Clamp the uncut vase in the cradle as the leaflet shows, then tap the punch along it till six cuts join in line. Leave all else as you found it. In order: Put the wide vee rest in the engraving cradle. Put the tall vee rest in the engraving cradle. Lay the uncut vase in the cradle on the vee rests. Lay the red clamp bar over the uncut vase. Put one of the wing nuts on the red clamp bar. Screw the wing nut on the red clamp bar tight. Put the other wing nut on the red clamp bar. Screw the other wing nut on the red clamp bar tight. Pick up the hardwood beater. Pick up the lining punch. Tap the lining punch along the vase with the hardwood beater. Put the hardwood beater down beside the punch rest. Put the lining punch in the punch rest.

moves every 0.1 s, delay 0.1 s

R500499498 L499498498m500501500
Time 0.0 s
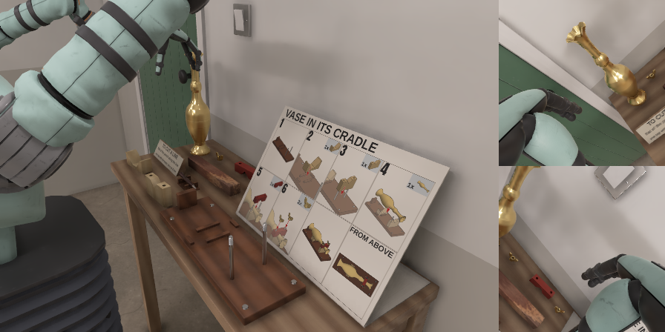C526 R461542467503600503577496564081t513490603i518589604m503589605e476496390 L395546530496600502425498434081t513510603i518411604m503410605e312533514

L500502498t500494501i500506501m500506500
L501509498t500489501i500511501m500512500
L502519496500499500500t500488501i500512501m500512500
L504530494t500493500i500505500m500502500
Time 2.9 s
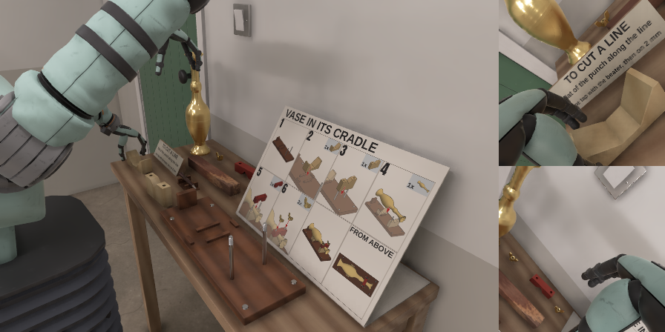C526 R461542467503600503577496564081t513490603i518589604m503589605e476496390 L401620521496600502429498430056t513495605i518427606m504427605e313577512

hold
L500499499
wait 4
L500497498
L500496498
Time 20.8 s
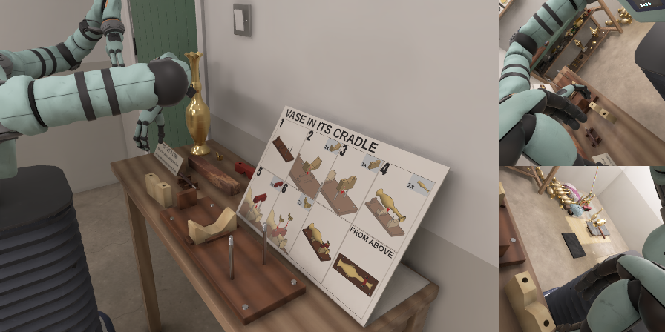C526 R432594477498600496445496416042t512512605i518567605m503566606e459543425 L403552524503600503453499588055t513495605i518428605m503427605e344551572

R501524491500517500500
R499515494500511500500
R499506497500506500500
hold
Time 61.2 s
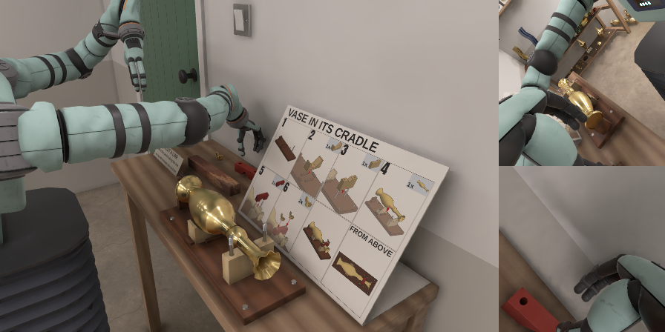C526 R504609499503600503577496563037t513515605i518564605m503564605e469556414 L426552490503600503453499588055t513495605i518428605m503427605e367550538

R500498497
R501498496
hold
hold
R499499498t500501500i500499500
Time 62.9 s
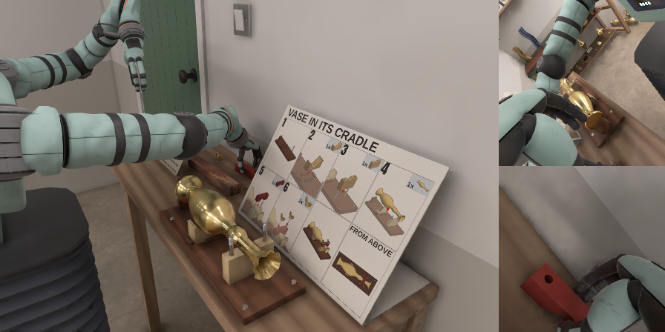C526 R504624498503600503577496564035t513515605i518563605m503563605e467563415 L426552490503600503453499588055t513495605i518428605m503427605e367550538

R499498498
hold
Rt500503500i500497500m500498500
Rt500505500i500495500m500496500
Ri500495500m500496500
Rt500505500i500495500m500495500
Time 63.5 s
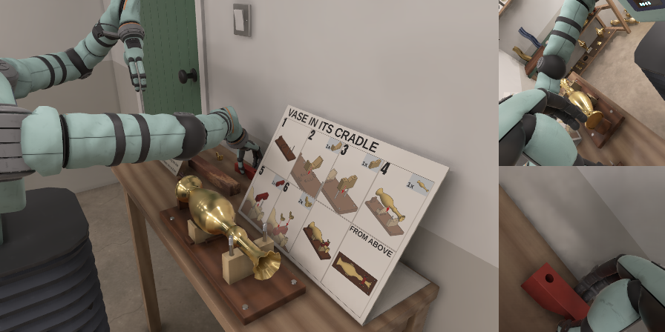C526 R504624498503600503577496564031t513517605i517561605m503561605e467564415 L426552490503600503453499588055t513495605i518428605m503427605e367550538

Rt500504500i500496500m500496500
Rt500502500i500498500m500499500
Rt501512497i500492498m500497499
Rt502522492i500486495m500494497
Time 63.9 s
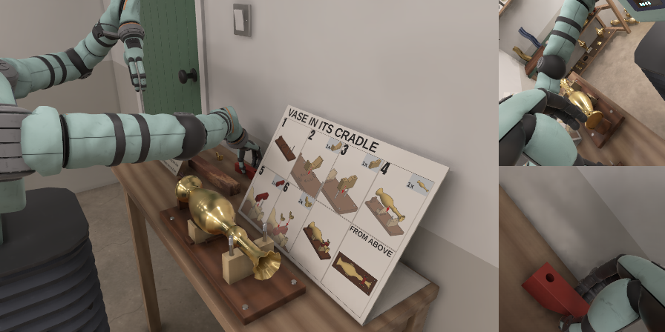C526 R504624498503600503577496564023t513521605i517556606m503557605e467564415 L426552490503600503453499588055t513495605i518428605m503427605e367550538

R499497498t502526490i499483494m500492497
R499493498t502523491i499484494
R499487497t502522492i499483494m501492498
R498478494500499500500t502520493i500484495m501493498
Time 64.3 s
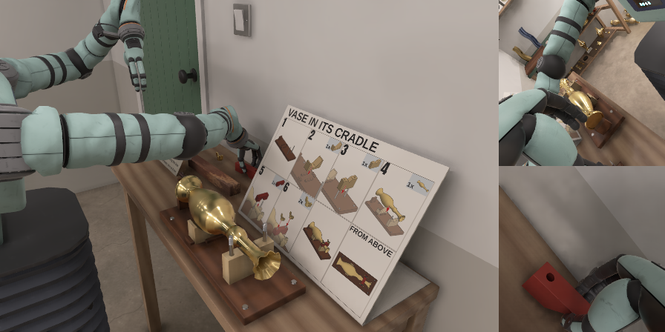C526 R504623497503600503577496564019t513525604i517555605m503556604e468563414 L426552490503600503453499588055t513495605i518428605m503427605e367550538

R496470490500498500500t502519493i500486495
R491466482500496500500t502516495i500488496m500495498
R487464473500493500500t501513496i500490497m500496499e523479468
R483465465500491501500t501511497i499492498e524477461
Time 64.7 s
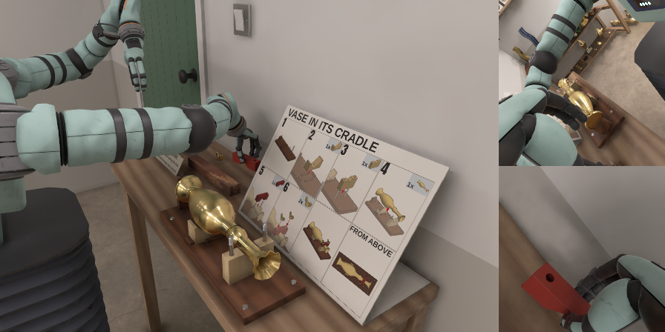C526 R502612494503600503574496567019t513524604i518555605m504556605e474557407 L426552490503600503453499588055t513495605i518428605m503427605e367550538

R480467459500490501500t501510497m500497499
R479469456499489501500i499493498
R481469456499488501500i500492498
R486472454499486501500
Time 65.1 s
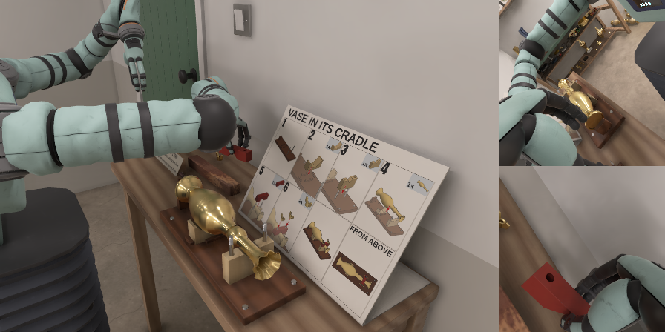C526 R494598478503600504563495577020t513523604i517555605m504556605e484548388 L426552490503600503453499588055t513495605i518428605m503427605e367550538

R491476451499484501500t501512497i500491497m500496499
R497480447499482501500t501513497i500490497
R501484444499480501500
R504487443499479501500t502514496
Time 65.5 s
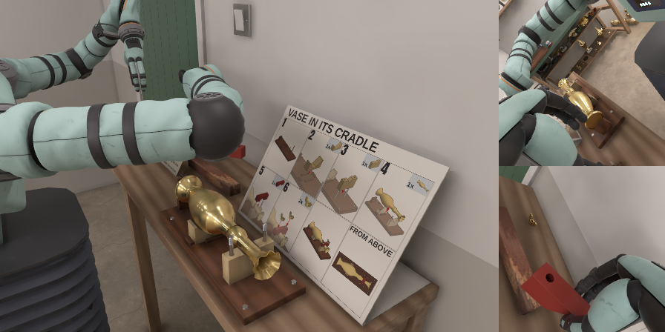C526 R491587457503600505543494590020t513523604i518555605m503556605e487542364 L426552490503600503453499588055t513495605i518428605m503427605e367551538

R506489444499479501500t502513496i499492497
R506490443499479501500
R505490443499479501500t501511497i499492498
R507491445499478501500t501512497
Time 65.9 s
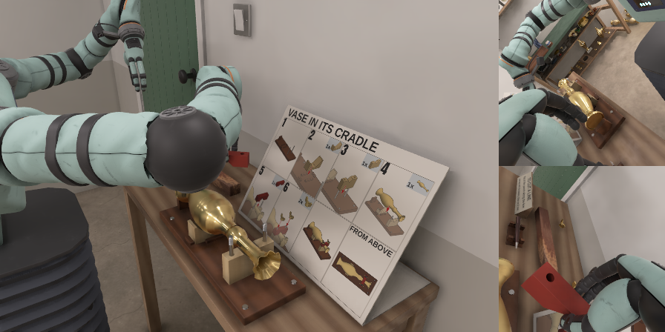C526 R494583434501600505513495599020t513523604i518555605m503556605e481539338 L426552490503600503453499588055t513495605i518428605m503427605e367551538

R509495446499478501500t501514496i500490497
R512500447499477501500t501513496
R514505449499476501500i499491497
R517510451500477501500t501512497
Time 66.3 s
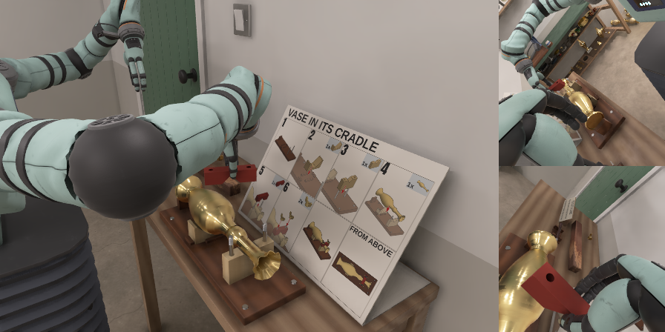C526 R498581412500600504479496598019t513523604i518555605m503556605e471535321 L426552490503600503453499588055t513495605i518428605m503427605e367551538

R518514455500478501500
R514516466499483500500
R509515477499488500500
R504511488499493500500
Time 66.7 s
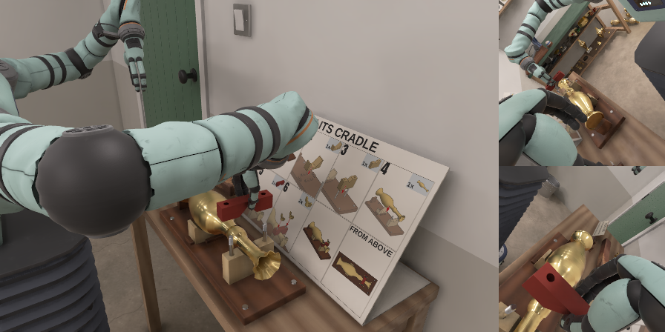C526 R504587394498600504450495586020t513523604i517555605m503555605e467536317 L426552490503600503453498588055t513495605i518428605m503427605e367551538

R501507496
hold
R499499499
hold
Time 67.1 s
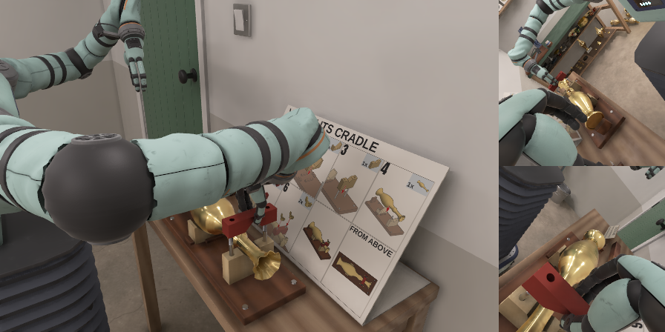C526 R506591391497600504445496583020t513523604i517555605m503555605e468538317 L426552490503600503453498588055t513495605i518428605m503427605e367551538

hold
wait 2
R498498501
R498498502
hold
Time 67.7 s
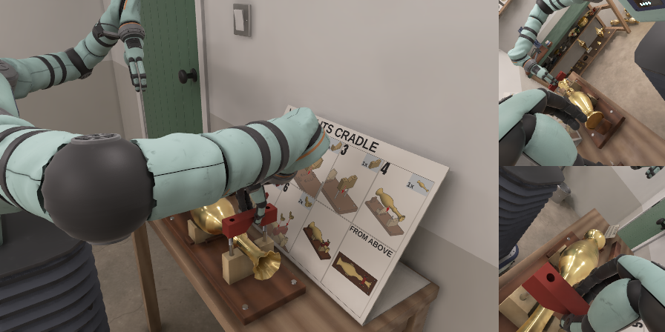C526 R506591391497600503445496583020t513523604i517555605m503555605e468538317 L426552490503600503453498588055t513495605i518428605m503427605e367551538

hold
R497502502501499501500
R496505503502499501500
R497504502
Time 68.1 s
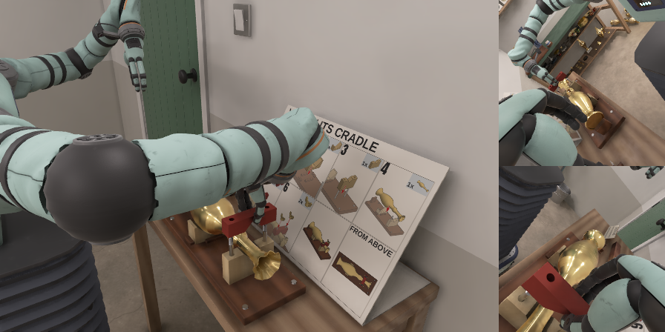C526 R505592392497600504444495583020t513523604i517555605m503555605e468538318 L426552490503600503453498588055t513495605i518428605m503427605e367550538

R498502501
R498500501
R497499501
R498499500
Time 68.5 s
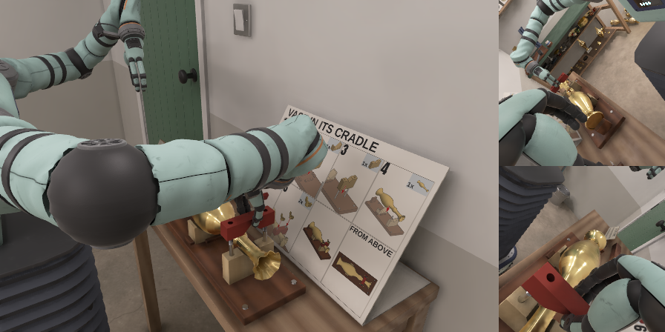C526 R505594393496600505444494583020t513523604i517555605m503555605e468539318 L426552490503600503453498588055t513495605i518428605m503427605e367551538

R498499498
R499500498
R501500499
R501499500
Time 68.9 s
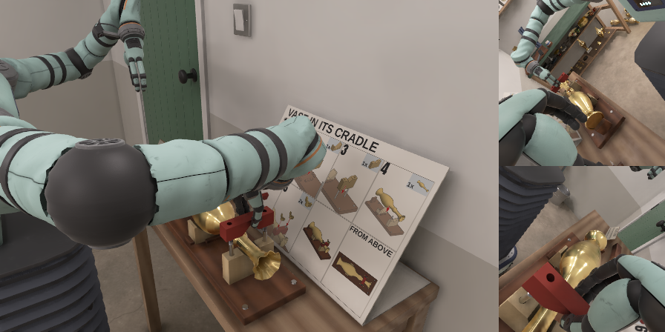C526 R504594393496600505444494583020t513523604i517555605m503555605e468539317 L426552490503600503453498588055t513495605i518428605m503427605e367550538

R500498502
R498498502
R496499501
R496499500i500492498m500496498
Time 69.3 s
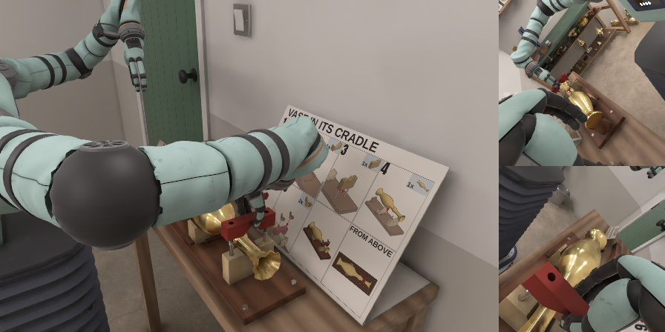C526 R505594393496600505444494583020t513523604i517555605m503555605e469540318 L426552490503600503453498588055t513495605i518428605m503427605e367551538

R497499499
R498500499
R499501500
R500500500
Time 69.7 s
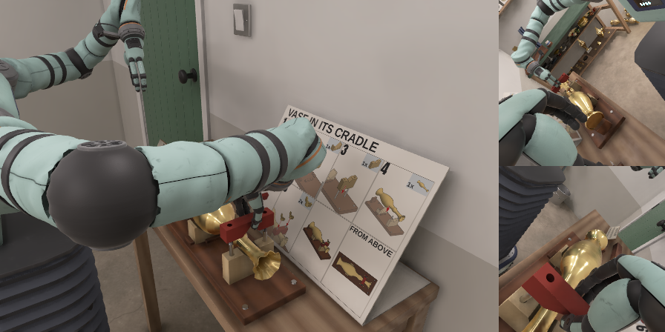C526 R504595393496600505444494583020t513523604i517555605m503555604e468539317 L426552490503600503453498588055t513495605i518428605m503427605e367551538

hold
hold
hold
R499501500498499501500e503501505
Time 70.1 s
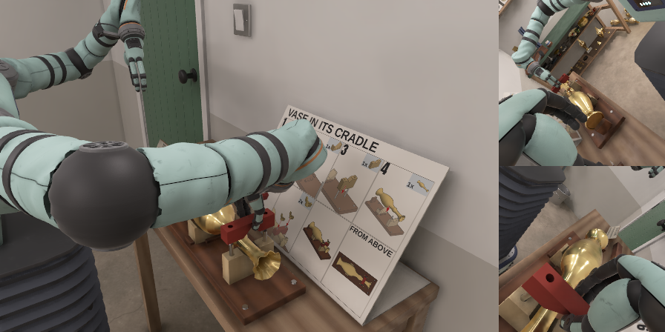C526 R505595393496600505444494583020t513523604i517555605m503555604e469540318 L426552490503600503453498588055t513495605i518428605m503427605e367551538

R499504501497499502500e506503507
R499504501
R499503500
R498501501
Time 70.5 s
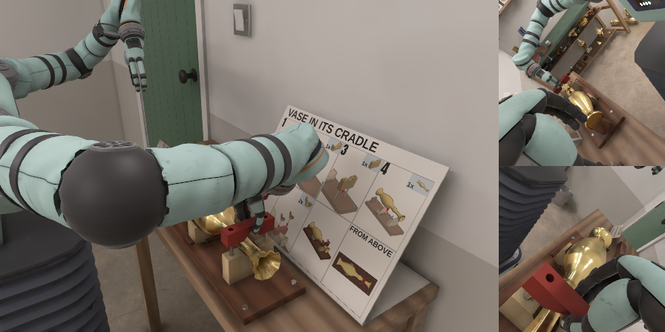C526 R505598393494600502443495582020t513523604i517555605m503555604e470540319 L427552490503600503453498588055t513495605i518428605m503427605e367550538

hold
R497499500
R498500499
R499500499
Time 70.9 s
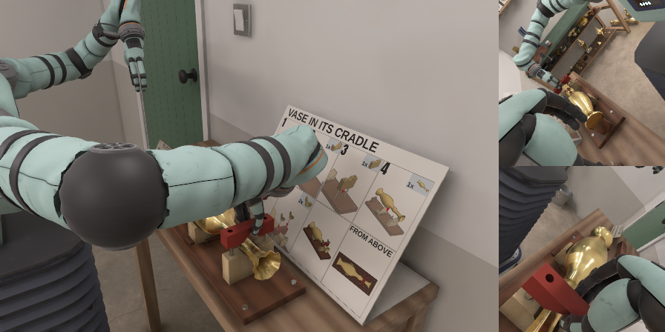C526 R504598393494600502444495582020t513523604i517555605m503555604e470541319 L426552490503600503453498588055t513495605i518428605m503427605e367550538

R500499499
R501498500
R501499502
R499499502
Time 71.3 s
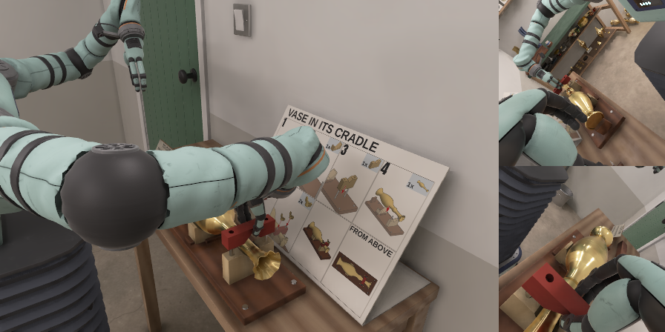C526 R505599393494600502443495582020t513523604i517555605m503555604e470541319 L426552490503600503453498588055t513495605i518428605m503427605e367550538

R497499502
R497499501t499512497m500497499
R497499499
R498501499
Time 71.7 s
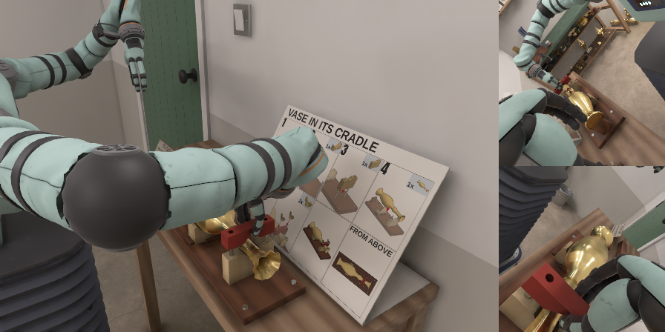C526 R505599393494600502444495582020t513522604i517554605m503555604e470541319 L427552490502600503453498588055t513495605i518428605m503427605e367551538

R499501500i500493498
R499500500
Rm500498499
hold
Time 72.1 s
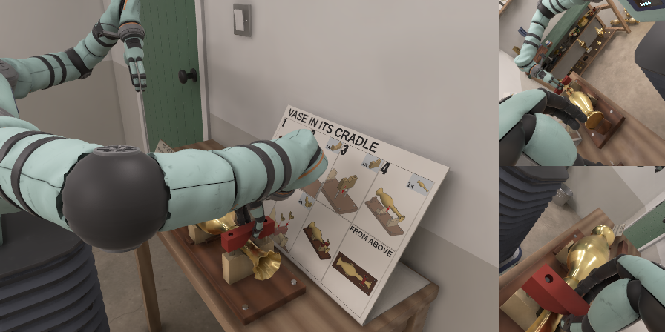C526 R505600393494600502444495582020t513523604i517554605m503555604e470541319 L426552490503600503453498588055t513495605i518428605m503427605e367551538

hold
R499500500
R499503500499500500500t501513496m501497499
R499506500
R499507500499501501500
